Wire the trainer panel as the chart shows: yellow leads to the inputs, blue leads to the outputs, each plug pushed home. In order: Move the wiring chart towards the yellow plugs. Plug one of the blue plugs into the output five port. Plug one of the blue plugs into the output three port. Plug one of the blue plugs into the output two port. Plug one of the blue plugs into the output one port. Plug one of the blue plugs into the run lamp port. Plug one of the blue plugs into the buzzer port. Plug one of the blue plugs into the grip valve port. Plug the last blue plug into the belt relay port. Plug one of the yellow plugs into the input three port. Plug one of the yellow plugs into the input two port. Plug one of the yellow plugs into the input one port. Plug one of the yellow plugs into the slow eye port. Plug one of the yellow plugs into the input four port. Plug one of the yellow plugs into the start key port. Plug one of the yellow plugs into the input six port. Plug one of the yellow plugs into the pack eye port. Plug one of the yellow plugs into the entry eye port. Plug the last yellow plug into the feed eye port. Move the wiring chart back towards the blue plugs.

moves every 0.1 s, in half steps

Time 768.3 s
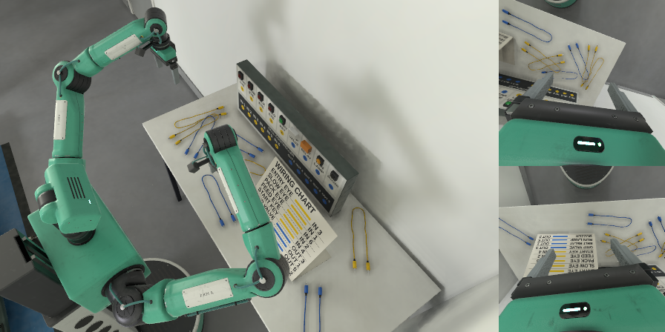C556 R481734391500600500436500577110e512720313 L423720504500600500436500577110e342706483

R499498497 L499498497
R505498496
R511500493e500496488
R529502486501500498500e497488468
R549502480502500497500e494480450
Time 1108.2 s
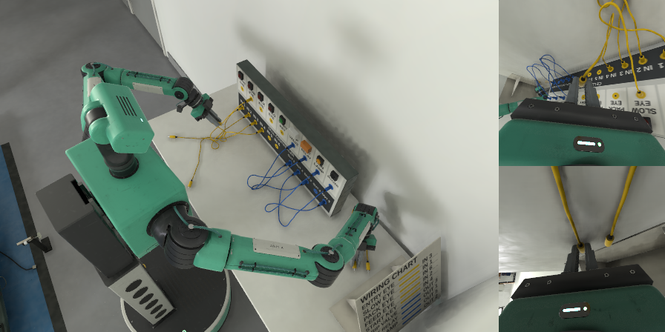C556 R604829355490576436599500486013e554746327 L468781496562576483527500596013e342738521

R498464499
R497454498
R494446494500498500500
R492440491500496500500
R489436487500496500500
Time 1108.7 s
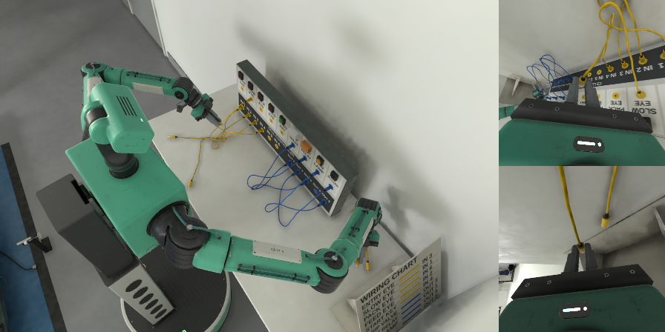C556 R603817354492577436599500487013e554740321 L468781496562576483527500596013e342738521

R486432485500496500500e501464466
R481432480500494500500
R478432478500492500500
R476434477500492500500
R477434475500490500500
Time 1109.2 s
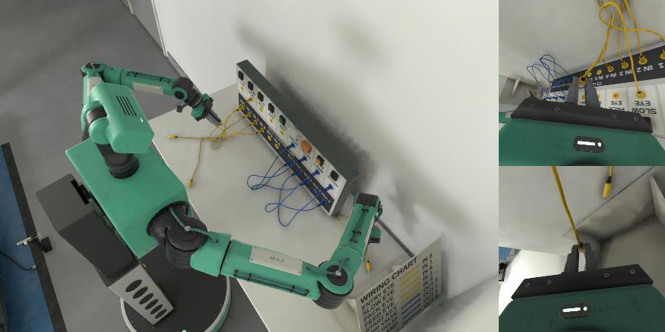C556 R599800350496577436600499494013e553732308 L468781496562576483527500596013e342738521

R479434476499486502500
R482432478499484502500
R487432483500482500500e492470470
R491430488500480500500
R493428492498476499500e494458478
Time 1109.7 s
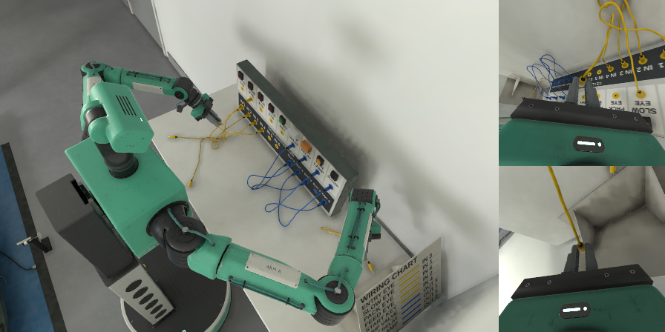C556 R595782345506577437600500510013e551724297 L468780495562576483527500596013e342738521

R497428494498474499500e493454480 Le503504502
R502424497500474500500e492456482
R504424498500472500500e491460483
R505424499500470500500
R504426498500472500500e489470482
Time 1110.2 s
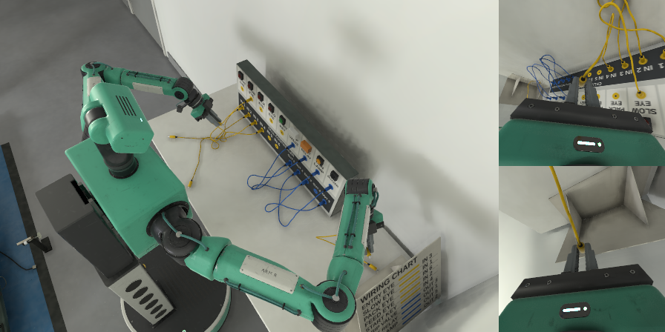C556 R596763344523577440594499535013e548713291 L468781495562576483527500596013e342738521

R504424500500472500500
R504424500500470500500e488472484
R503424502500470500500
R502424504500470500500
R501424505500470500500
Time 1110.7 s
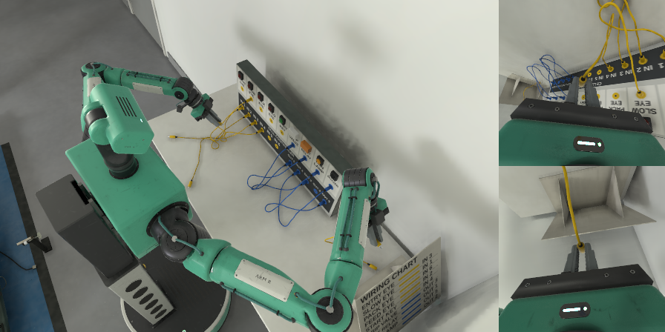C556 R597743345538577449581499559013e544707285 L468781496562576483527500596013e342738521

R501426505498470499500
R502428508498468499500e492480491
R502426513500468500500
R501426514500468500500
R499428513500468500500
